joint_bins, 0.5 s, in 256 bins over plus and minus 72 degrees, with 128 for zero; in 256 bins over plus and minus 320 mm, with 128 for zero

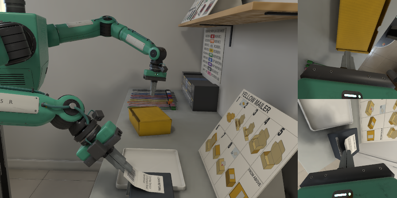R joints 104 120 -126 131 35 -42 -40, 390 -571 117, 68 -20 -71, 68 -19 71, 0. L joints 103 19 -120 78 113 -72 -39, 653 94 150, -10 0 -99, -99 1 10, 0. Torso joints 651. Base. Camera 278 -1143 457, 27 93 -25, 96 -27 3

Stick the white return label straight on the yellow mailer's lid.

126 125 146 129 146 119 121 0 128 128 128 128 128 128 128 0 129 128 128 128
